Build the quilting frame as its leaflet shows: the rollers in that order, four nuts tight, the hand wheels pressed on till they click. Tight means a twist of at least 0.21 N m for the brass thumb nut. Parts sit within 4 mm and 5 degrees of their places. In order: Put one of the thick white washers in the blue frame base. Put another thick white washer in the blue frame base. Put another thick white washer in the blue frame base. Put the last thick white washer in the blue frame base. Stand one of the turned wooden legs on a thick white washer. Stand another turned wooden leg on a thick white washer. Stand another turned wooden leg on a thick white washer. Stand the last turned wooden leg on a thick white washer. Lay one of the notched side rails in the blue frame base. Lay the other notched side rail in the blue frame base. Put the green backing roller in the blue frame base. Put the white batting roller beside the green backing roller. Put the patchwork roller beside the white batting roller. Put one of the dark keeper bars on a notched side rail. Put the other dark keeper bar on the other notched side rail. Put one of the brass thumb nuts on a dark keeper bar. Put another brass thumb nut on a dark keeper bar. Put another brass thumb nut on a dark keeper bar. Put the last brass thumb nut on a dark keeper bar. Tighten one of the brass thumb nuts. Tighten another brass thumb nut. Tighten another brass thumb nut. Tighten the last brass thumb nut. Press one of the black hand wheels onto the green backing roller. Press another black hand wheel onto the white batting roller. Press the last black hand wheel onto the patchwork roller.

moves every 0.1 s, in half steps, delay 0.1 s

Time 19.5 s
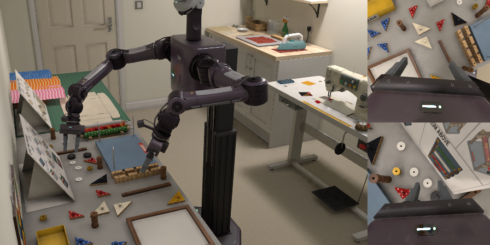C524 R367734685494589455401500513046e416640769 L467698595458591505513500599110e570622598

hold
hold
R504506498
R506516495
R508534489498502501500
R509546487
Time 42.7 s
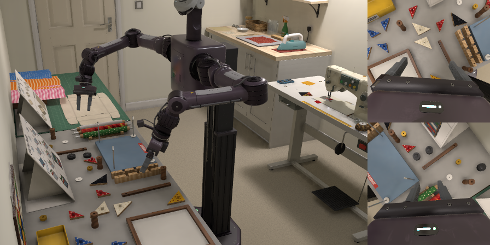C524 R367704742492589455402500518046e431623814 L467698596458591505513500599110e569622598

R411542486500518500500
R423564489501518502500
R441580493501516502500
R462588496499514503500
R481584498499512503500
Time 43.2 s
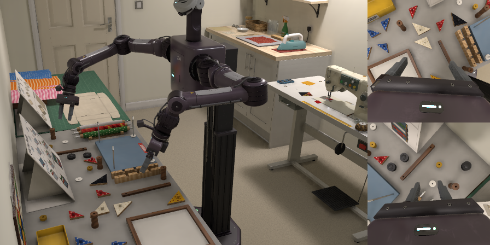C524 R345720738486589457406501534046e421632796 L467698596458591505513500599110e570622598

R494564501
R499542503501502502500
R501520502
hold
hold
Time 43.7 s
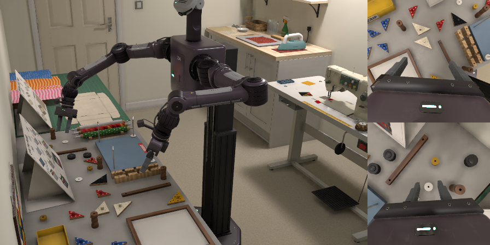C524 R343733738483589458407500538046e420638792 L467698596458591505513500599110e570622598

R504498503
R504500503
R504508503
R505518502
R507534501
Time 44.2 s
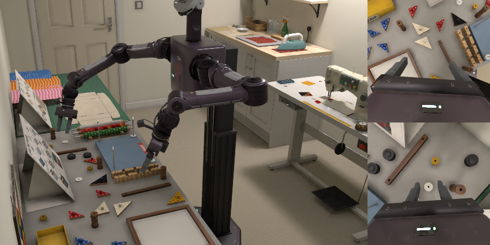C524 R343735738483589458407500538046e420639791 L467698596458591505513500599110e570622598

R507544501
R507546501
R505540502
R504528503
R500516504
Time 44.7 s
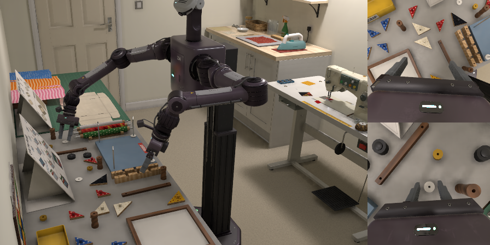C524 R344746738483589458407500538046e420645787 L467698596458591505513500599110e570622598

R502508504
hold
hold
R503496501500502500460
R501498502500502500460
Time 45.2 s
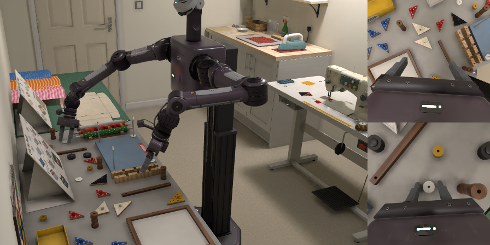C524 R344748738483589458408500538046e420646786 L467698596458591505513500599110e570622598

R501500502500500500460
R503500501500500500460
R503498501500500500469
hold
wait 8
R505486502
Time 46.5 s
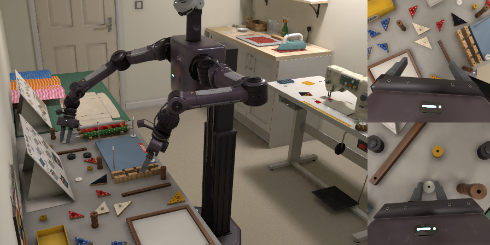C524 R344748738483589458408500538031e420646786 L467698596458591505513500599110e570622598

R507472501
R521456503
R541444502500498500500
R562440503500494500500
R577444502500490500500
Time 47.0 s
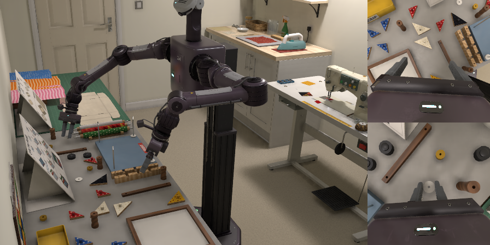C524 R350737738483589458407499537031e423638800 L467698596458591505513500599110e570622598

R580448501499486498500
R578452500499484498500
R578452500499482498500
R580452501499482498500
R582452500499482498500
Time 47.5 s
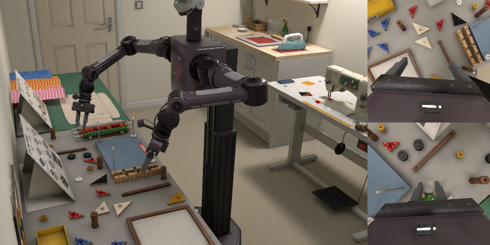C524 R372723738489589456403500524031e433630816 L467698596458591505513500599110e569622598

R578452500500484500500
R569456500500486500500
R558464500499490498500
R542474499499494498500
R527484500
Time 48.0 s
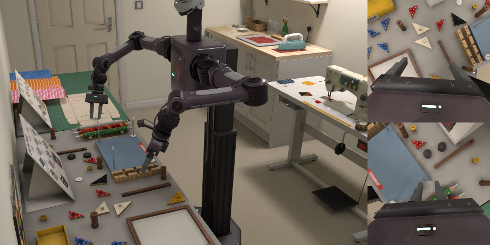C524 R391712738494589455401499512031e441627825 L467698596458591505513500599110e569622598

R516490501
R510494502
R507496501
hold
hold
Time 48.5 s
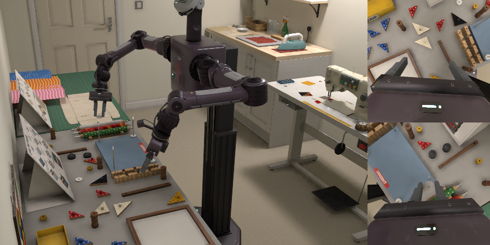C524 R394710738495589455401500511031e442627826 L467698596458591505513500599110e569622598

R501500502
hold
hold
hold
R501500502
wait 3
R500500487e488494488
R498502474
R496506469
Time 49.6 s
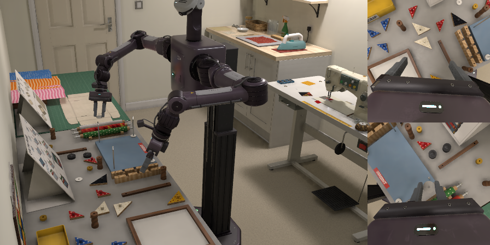C524 R393710736495589455401500512031e440626824 L467698596458591505513500599110e569621598

R498508472502500499500
R499506485
R501506497
R502508504
R502508504
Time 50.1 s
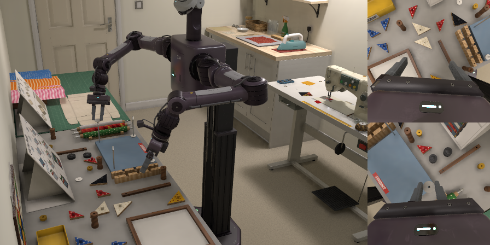C524 R393713731495589456401500511031e437627821 L467698596458591505513500599110e569621598

R501506502
R500504500
R500506500
R501506502
hold
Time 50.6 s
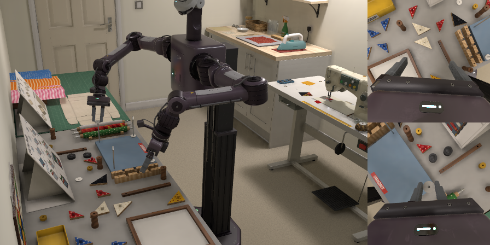C524 R392715731495589456401500511031e436628820 L467698596458591505513500599110e569621598

hold
hold
R503512501
R502530499
R502550499
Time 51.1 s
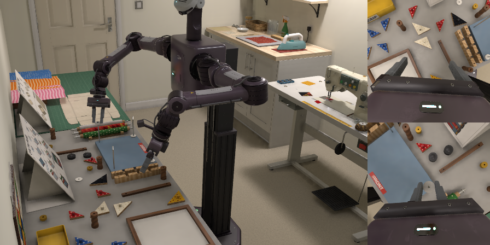C524 R393718731495589456401501511031e436629820 L467698596458591505513500599110e569621598

R501564502
R498572501
R498574501
R501566502e484520477
R501554502
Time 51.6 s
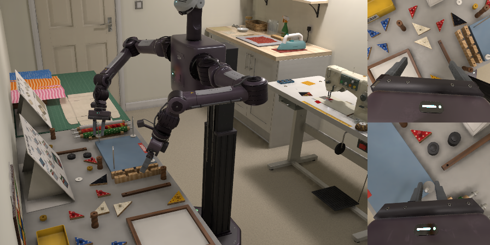C524 R392738731496589456401501511031e432635814 L467698596458591505513500599110e569621598

R501534502
R501518502501500502515
R503508501
hold
hold
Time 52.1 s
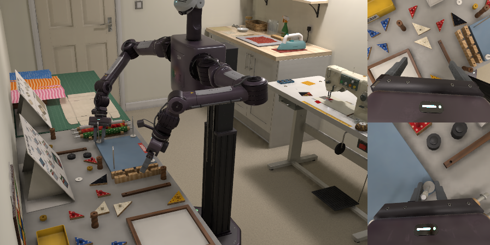C524 R392743731495590456401500511031e431637813 L467698596458591505513500599110e569621598

hold
hold
hold
hold
R502488508
R502472513
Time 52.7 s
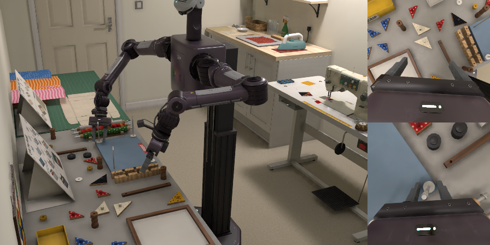C524 R392743732495590456401500511046e432637813 L467698596458591505513500599110e569621598

R503446516
R505426515500502500500
R502418499500504500500
R498422474499504498500
R495444440499506498500
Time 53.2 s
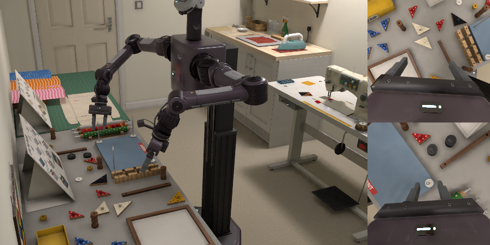C524 R392723731494589455401500514046e435630819 L467698596458591505513500599110e569621598

R493468412500508500500
R491484400500508500500e448504430
R491492400500508500500e448502421
R491494400498508501500
R492496402498510501500
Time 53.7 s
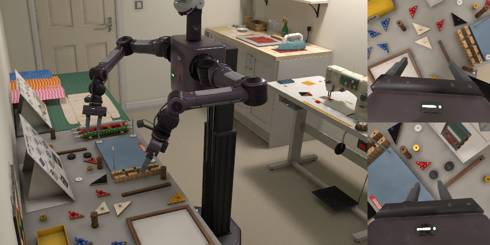C524 R389719704491589456402500521046e423631801 L467698595458591505513500599110e569622598

R494496401500510500500
R494498401501510502500
R492502402499508503500
R492504402498508501500
R492504402498510501500
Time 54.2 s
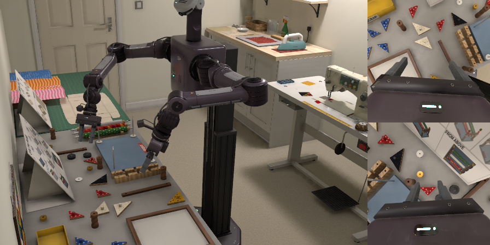C524 R387720676487589457405500530046e416635775 L467698595458591505513500599110e570622598

R492506402500508500500
R492516406500508500500
R493524408499508503500
R495538422499506503500
R497546439498504501500
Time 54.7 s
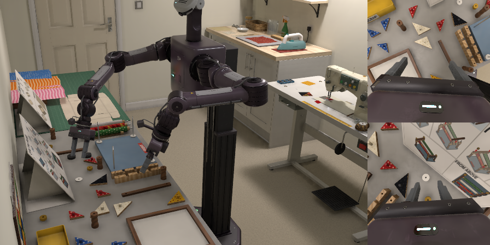C524 R385726649483589458407500537046e420640746 L467698595458591505513500599110e570622598

R499544467
R498530487
R498516501
hold
hold
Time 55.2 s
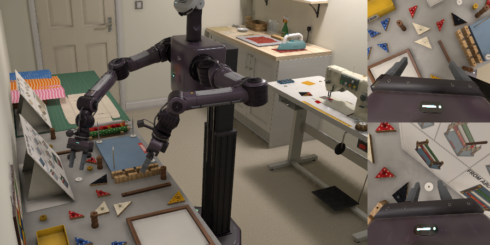C524 R384733644483589458407500538046e424644738 L467698596458591505513500599110e570622598

hold
hold
hold
R503496505
hold
hold
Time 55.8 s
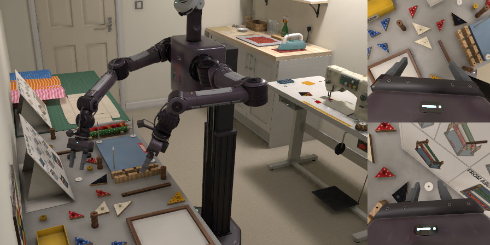C524 R384733644483589458407500538046e424644739 L467698596458591505513500599110e570622598

R502498504
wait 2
R502508504
R504520503
R504534503
R504542503
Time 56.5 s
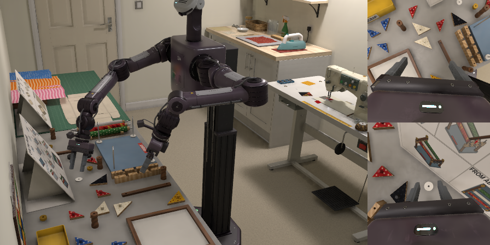C524 R384738644483589458407500538046e425647737 L467698596458591505513500599110e570622598

R504546503
R502540504
R504528503
R504514503
R503506505
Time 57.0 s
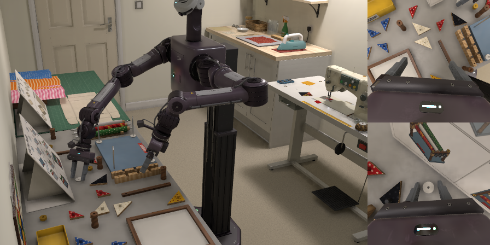C524 R385748644483589458407500538046e429652733 L467698596458591505513500599110e570622598

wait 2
R502498504500500500460
R504498503500500500460
R504498503500500500460
hold
R504498503500500500461
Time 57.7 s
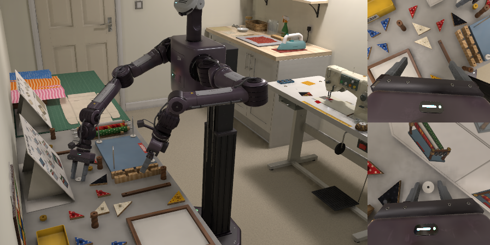C524 R385748644483589458407500538032e429652733 L467698596458591505513500599110e570622598

hold
hold
R502498504
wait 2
R502484504
R502466504
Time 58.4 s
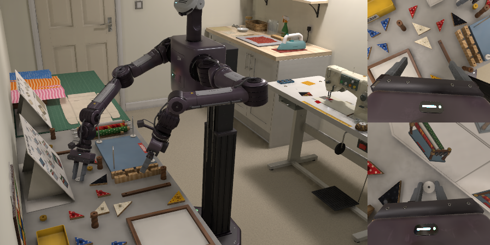C524 R385747644483589458407500538031e429652733 L467698596458591505513500599110e570622598

R500438504
R504414505500496500500
R512406510500488500500
R523410515500480500500
R543426528500472500500
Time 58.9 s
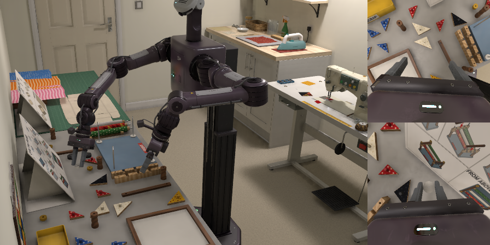C524 R387726645486589457405499530031e421640743 L467698596458591505513500599110e570622598

R562444541499468498500
R573458549499468498500
R577466553502468499500
R580474554502468499500
R579478552499470498500
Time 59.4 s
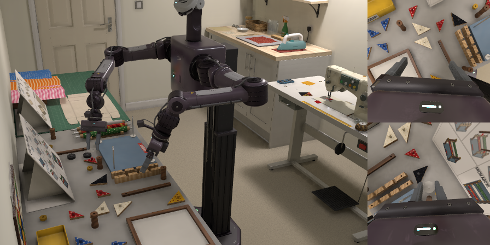C524 R406714658499589455400499500031e416633762 L467698596458591505513500599110e570622598

R573480549499476498500
R564484544502480499500
R549490536502486499500
R535492525
R521494516e500490509
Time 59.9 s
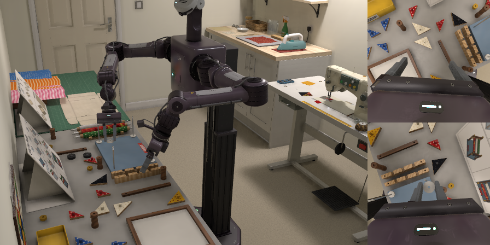C524 R422710668507589455401500485031e415631772 L467698596458591505513500599110e569622598

R510496511e500492504
hold
R504500503
hold
hold
R504502489
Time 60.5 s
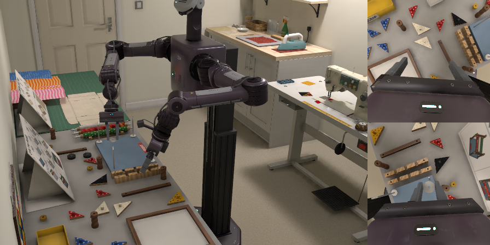C524 R423710669507589455401500485031e415630773 L467698596458591505513500599110e569622598

R504506476
R504510471
R506510475
R503508487
R501506497
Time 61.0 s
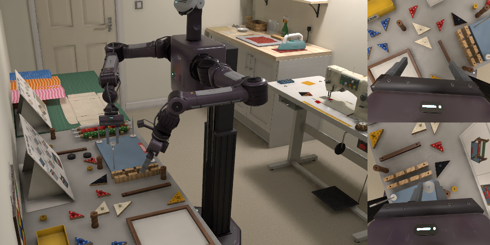C524 R424712663507589456401500485031e415631766 L467698595458591505513500599110e569622598

R502506504
R500506504
R499506503
R501506502
R501506502
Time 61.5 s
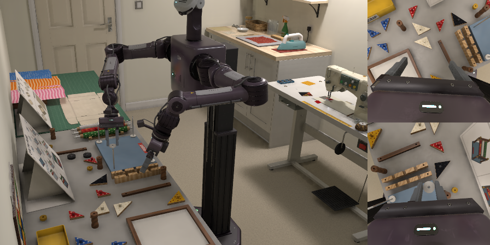C524 R424714662507589455401500485031e415633766 L467698596458591505513500599110e569622598

R501504502
R502502504
hold
hold
hold
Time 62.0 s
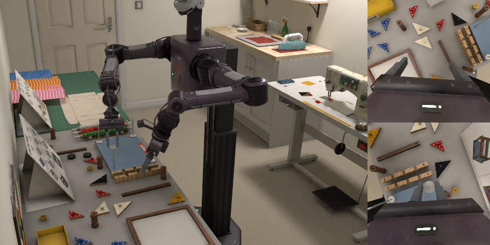C524 R424715662507589455401500485031e415633766 L467698596458591505513500599110e569622598

R501512502
R501530502
R502550504
R502566504
R501572502
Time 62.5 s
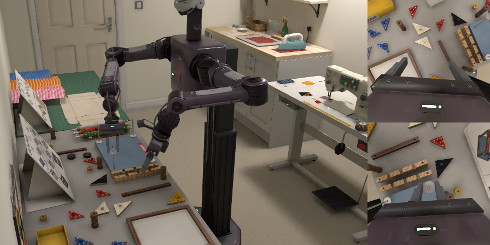C524 R424726662507589456401500485031e416638764 L467698596458591505513500599110e569622598

R501572502
R501566502
R502554499
R501534502
R501518502500500500515
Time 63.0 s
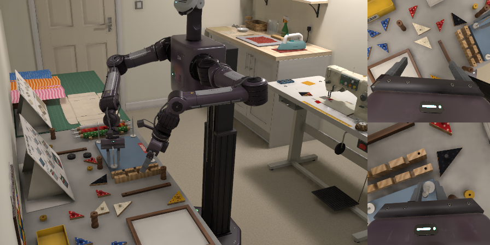C524 R424743662507589456401500485031e419647761 L467698596458591505513500599110e569622598

R502506504500500500500
R502502504
hold
hold
hold
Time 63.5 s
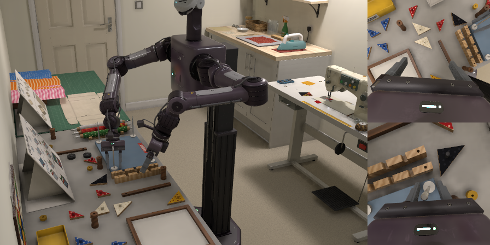C524 R424744662507589456401500485046e419647761 L467698596458591505513500599110e569622598

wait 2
R502484508
R500468513
R498442519
R499422521500496500500
R501408515500492500500
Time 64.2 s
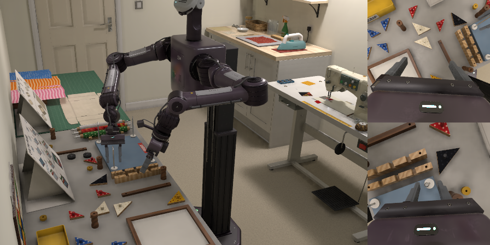C524 R423732666507589456401500484046e417641766 L467698596458591505513500599110e569622598

R505402506500490500500
R519402497500486500500
R537408493500484500500e495450494
R564430484499482498500e497460475
R587454477501482497500e499478458
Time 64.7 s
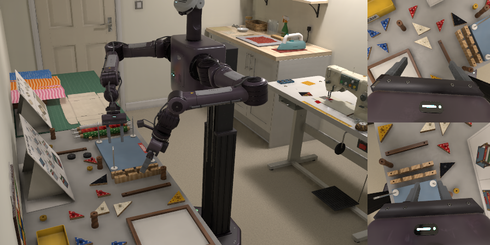C524 R432708664513589456404500470046e415628767 L467698596458591505513500599110e569622598

R598474472500482500500e502494450
R600486473500480500500
R599494476500480500500
R598498477500482500500
R599508476500482500500
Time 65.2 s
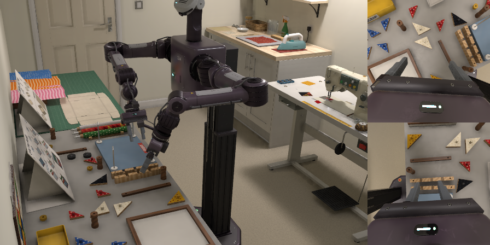C524 R459704656521589460411500454046e417628752 L467698596458591505513500599110e569622598

R597520475500482500500
R591540476499484498500
R579556479497486499500
R558570487498488501500
R536576496500490500500
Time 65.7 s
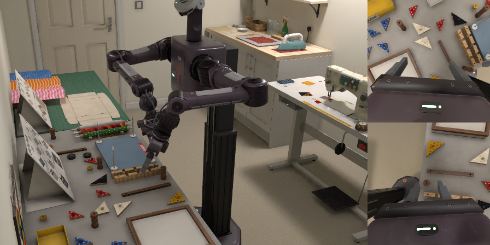C524 R482717649527589464419500441046e423636735 L467698595458591505513500599110e569622598

R518560500500494500500
R506538504
R502518504
hold
hold
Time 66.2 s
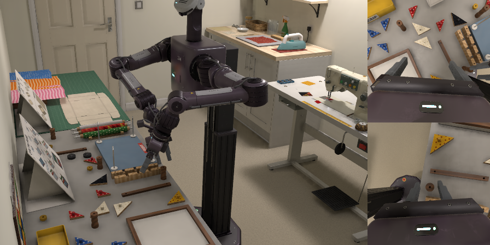C524 R484727649528589464421500439046e425641733 L467698596458591505513500599110e569622598

R499508503500500500497
R497520504
R498534505498500501507
R498544505
R499544503
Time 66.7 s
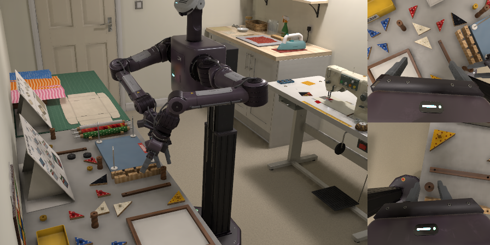C524 R483734649527589464421499439043e426645733 L467698596458591505513500599110e569622598

R499542503
R501530502
R501516502
hold
R500500504
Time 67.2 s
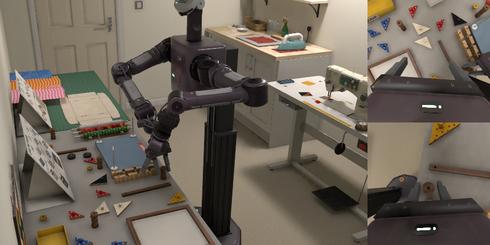C524 R483741649527589464421499439043e428649733 L467698596458591505513500599110e569622598

R500500504500500500460
R501500502500500500460
R501498502500500500460
R501498502500500500464
hold
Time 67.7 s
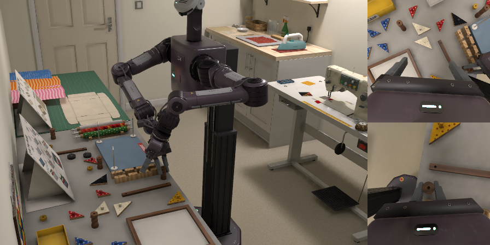C524 R483742649527589464421500439027e428649733 L467698596458591505513500599110e569622598

hold
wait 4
R502486504
R500468504
R499442503
R501420502
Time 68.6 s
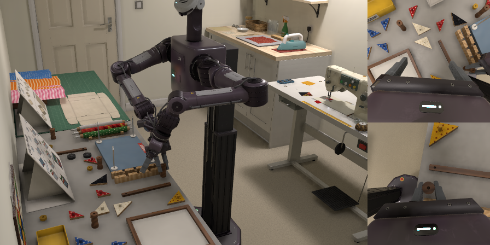C524 R483734650527589464421499439027e426645734 L467698596458591505513500599110e569622598

R502406504
R501402506
R489410523500498500500
R477422545
R467440570501498497500
